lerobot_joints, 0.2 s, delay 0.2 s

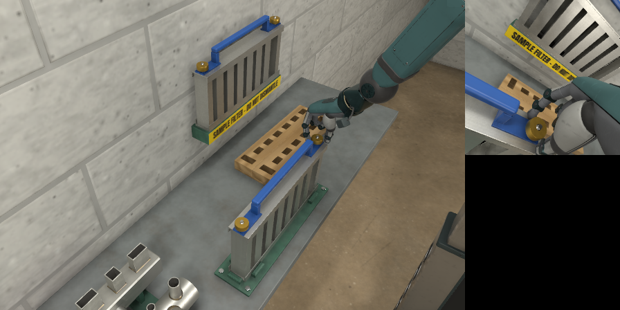R joints 107 30 125 -12 0, -69 -481 197, 0 0 -100, -29 -96 0, 8, tips -2 31 124, 32 63 125, 6 44 70. Torso joints 803. Base. Camera 695 -213 844, -61 -42 -67, -58 82 0
{"j1.pos": 106.8, "j2.pos": 30.1, "j3.pos": 125.0, "j4.pos": -11.9, "j5.pos": -0.2, "grip.pos": 8, "thumb_x.pos": -2.3, "thumb_y.pos": 30.6, "thumb_z.pos": 124.3, "index_x.pos": 31.9, "index_y.pos": 63.0, "index_z.pos": 125.4, "middle_x.pos": 6.4, "middle_y.pos": 44.0, "middle_z.pos": 70.4, "t1.pos": 802.8, "forward.pos": 0.0, "left.pos": 0.0, "turn_left.pos": 0.0}

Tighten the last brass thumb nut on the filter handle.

{"j1.pos": 106.8, "j2.pos": 30.1, "j3.pos": 125.1, "j4.pos": -11.9, "j5.pos": -0.2, "grip.pos": 0, "thumb_x.pos": 11.7, "thumb_y.pos": 42.8, "thumb_z.pos": 123.1, "index_x.pos": 23.3, "index_y.pos": 49.3, "index_z.pos": 121.1, "middle_x.pos": 6.4, "middle_y.pos": 44.0, "middle_z.pos": 69.6, "t1.pos": 802.9, "forward.pos": -0.1, "left.pos": 0.0, "turn_left.pos": 0.0}
